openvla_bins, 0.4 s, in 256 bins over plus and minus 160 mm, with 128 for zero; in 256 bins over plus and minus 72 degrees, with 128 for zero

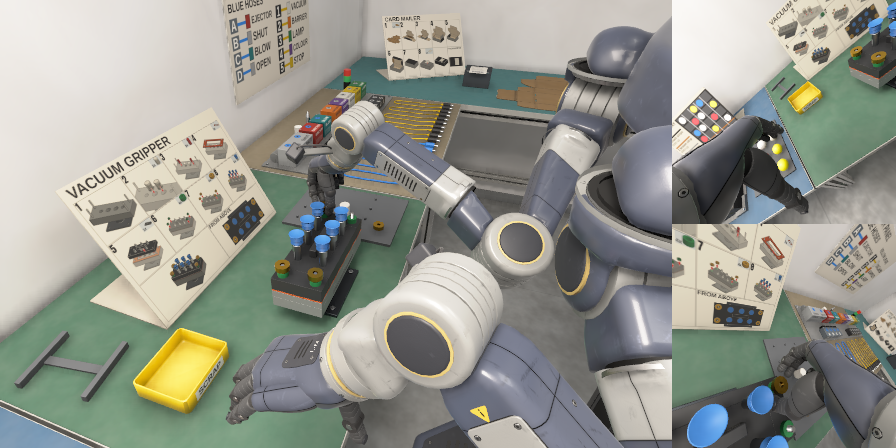R -26 -44 882, -1 82 58, -42 -53 74, 36, tips 15 21 125, 23 72 125, 7 72 125, -10 40 66, -21 39 59. L -32 195 439, 0 82 57, 92 23 -32, 96, tips 15 12 123, 21 -106 124, 4 -106 125, -13 -107 122, -28 -104 102. Base. Camera 1411, 0 -82 -57

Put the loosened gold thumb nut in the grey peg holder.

128 128 128 128 128 128 64 128 133 128 128 124 128 128 124 128 128 128 128 128 128 128 128 128 128 128 128 128 255 128 128 128 128 128 128 128 128 128 128 128 128 128 128 128 128 128 128
